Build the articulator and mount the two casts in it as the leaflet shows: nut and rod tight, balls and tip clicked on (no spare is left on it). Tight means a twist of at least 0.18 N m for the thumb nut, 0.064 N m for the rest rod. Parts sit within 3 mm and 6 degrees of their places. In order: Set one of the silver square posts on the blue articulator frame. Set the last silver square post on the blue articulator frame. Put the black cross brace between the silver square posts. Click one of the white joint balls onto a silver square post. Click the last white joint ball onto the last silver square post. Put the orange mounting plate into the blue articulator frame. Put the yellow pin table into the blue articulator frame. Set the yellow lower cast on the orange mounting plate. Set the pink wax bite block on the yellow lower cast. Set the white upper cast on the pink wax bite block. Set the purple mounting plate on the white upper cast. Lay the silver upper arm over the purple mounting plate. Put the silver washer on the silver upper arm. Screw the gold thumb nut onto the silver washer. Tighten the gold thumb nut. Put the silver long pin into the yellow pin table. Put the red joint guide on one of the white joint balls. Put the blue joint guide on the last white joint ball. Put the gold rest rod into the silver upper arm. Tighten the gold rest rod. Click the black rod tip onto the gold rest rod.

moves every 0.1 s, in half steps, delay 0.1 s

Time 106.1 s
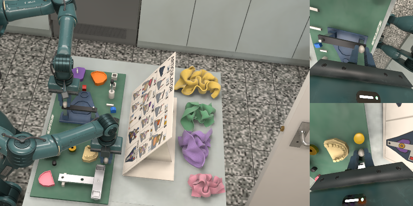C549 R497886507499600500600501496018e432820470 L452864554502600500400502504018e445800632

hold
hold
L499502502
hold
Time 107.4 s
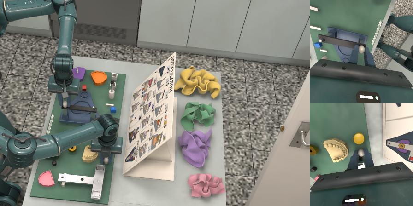C549 R498886507499600500600501496018e432820470 L452864555502600501400502504018e445800632

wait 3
L501500498
hold
L499502497
L499502497
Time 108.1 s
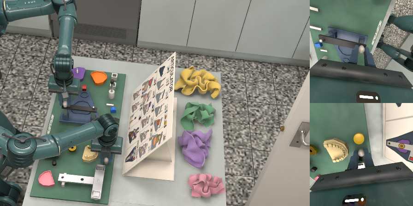C549 R498886507499600500600501496018e432820470 L452864554502600501400502504018e445800632

L499502497
hold
hold
L499500497500500500515
L499500497500500500514
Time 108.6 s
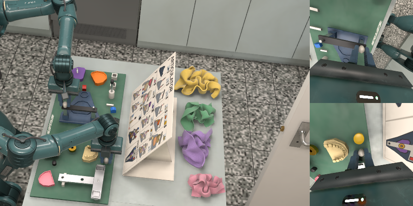C549 R498886507499600500600501496018e432820470 L452864554502600501400502504018e445800631

hold
hold
hold
hold
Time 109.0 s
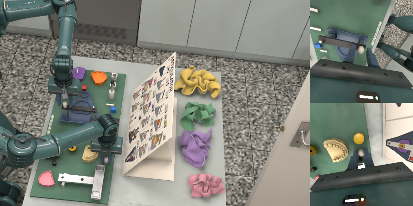C549 R498886507499600500600501496018e432820470 L452864554502600501400502504032e445800631

R500488500 L501480503
R500474500 L501460507500502500540
R498460499 L505458521500510500540
R498454499 L512468539500520500540
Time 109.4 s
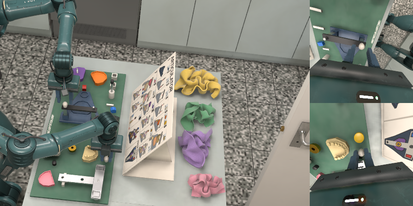C549 R497880507499600500600501496018e431818469 L453857557502600501400502509048e444797633

R498450508500496500500 L520484555500528500540
R495452520500492500500 L522496563500532500540
R491460531500488500500 L524502563500534500500
R489468539499484502500 L527500563500534500500
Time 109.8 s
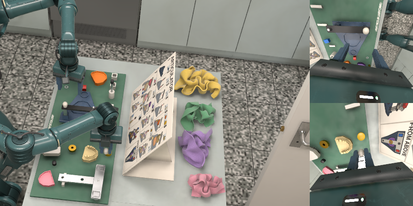C549 R496870512499600500600501503018e432813470 L457856570502600500406502533084e441798645

R488470543499482502500 L526500564500534500500
R488470543500484500500 L525502566500534500500
R488472543500484500500 L523502565502534501500
R488474543500482500500 L522500563502534501500
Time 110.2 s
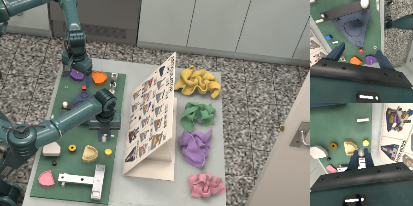C549 R494865520499600499599501514018e433810474 L461856583502600500415502553092e437801656

R489474544500482500500 L526502564500534500500e475502541
R489474544502482501500 L529502563500534500500
R487476545502482501500 L536502563500534500500
R485478544500484500500 L540506563500534500500
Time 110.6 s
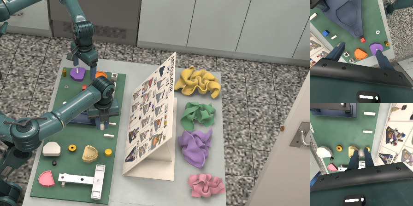C549 R491859530499600500596501527018e435808478 L467856597502600499432502573092e432802665

R483488547500484500500 L542508563501536498500
R482496549500484500500 L541510561501534498500
R483498547500484500500 L535524551500528500500
R482498549500484500500 L527540540500522500500
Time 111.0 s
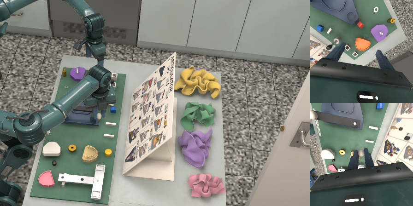C549 R487857541499600499592501539018e437807484 L475859611502600498451502587092e429805669

R482500549500484500500 L515554523500512500500
R482502549500484500500 L504562509
R483502543500484500500 L500554500
R486502538500488500500 L498536499501500498500
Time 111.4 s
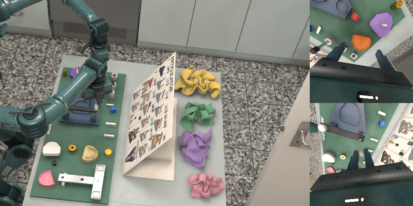C549 R484858551499600499587501549018e438807490 L477871614501600498456502590092e428811670

R490500529500492500500 L500516500
R496500518502494501500 L500506500
R498500508
R499500502500498500500
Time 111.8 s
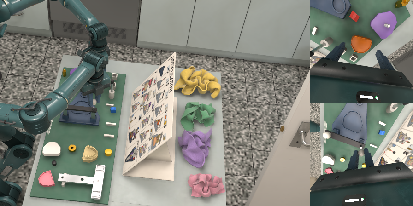C549 R482858556499600499584501554018e439807493 L477874614502600499456502590092e428812670

hold
hold
hold
R500502500
R500504500
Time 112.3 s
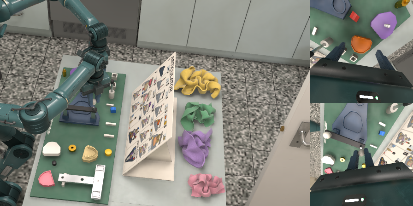C549 R482858556499600499584501554018e439807493 L477873614502600499456502590092e428812670

R500508500
R499508502
R499508502
R500508500
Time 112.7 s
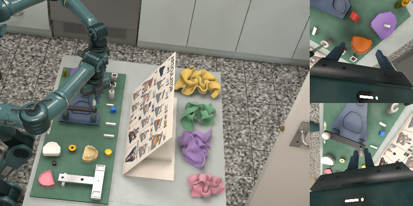C549 R482859556499600499584501554018e439808493 L477873614502600499456502590092e428812670

R498510499
R498510499
R500510500
R500510500
